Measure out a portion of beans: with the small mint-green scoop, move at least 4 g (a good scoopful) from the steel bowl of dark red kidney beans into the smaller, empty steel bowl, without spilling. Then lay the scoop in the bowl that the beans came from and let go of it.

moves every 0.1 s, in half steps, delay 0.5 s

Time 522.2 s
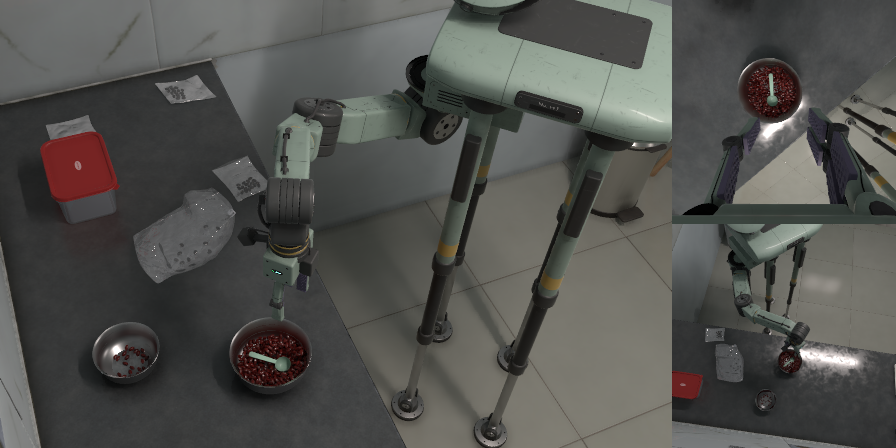C548 R493776462498600502538499593060e503752542

hold
hold
hold
hold
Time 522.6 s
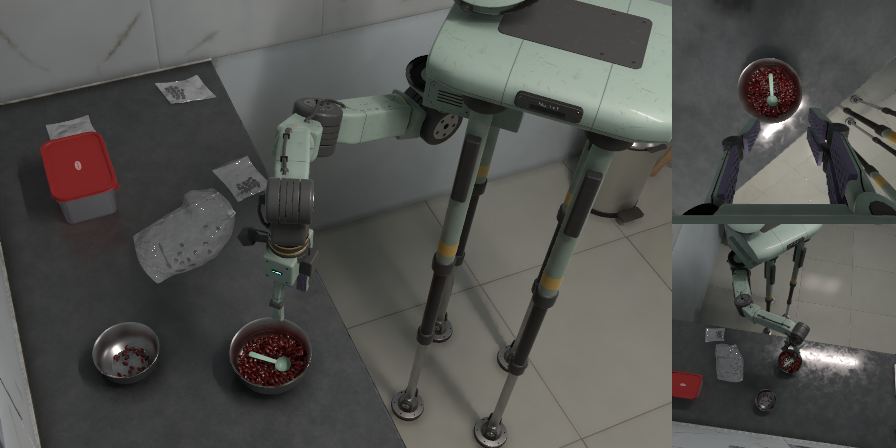C548 R493776462498600502538499593060e503752542

hold
hold
hold
hold
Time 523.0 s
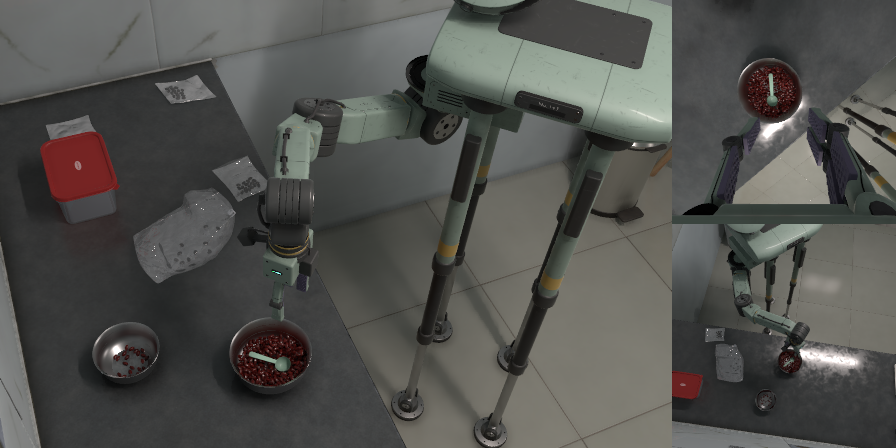C548 R493776462498600502538499593060e503752542

hold
